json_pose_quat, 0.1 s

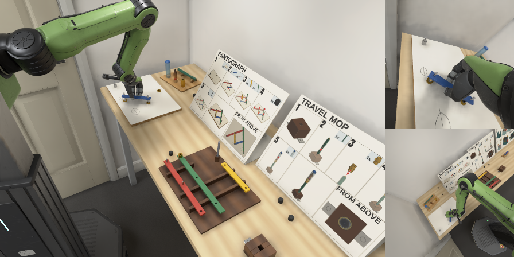R 417 -398 46, 2 1 -100, 95 -33 1, 12, tips 16 37 122, 22 63 125, 4 64 124, -12 64 123. Base. Camera -711 -467 755, 76 -15 -64, -19 -98 0
{"arm": {"position": [0.417, -0.398, 0.046], "rotation": [0.001, 0.814, 0.581, 0.011], "gripper": 0.012, "thumb": [0.016, 0.037, 0.122], "index": [0.022, 0.063, 0.125], "middle": [0.004, 0.064, 0.124], "ring": [-0.012, 0.064, 0.123]}, "base": [0.000, 0.000, 0.000]}

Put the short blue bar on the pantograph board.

{"arm": {"position": [0.417, -0.398, 0.043], "gripper": 0.000, "thumb": [0.018, 0.060, 0.111], "index": [0.020, 0.046, 0.118], "middle": [0.005, 0.058, 0.122], "ring": [-0.012, 0.061, 0.122]}}
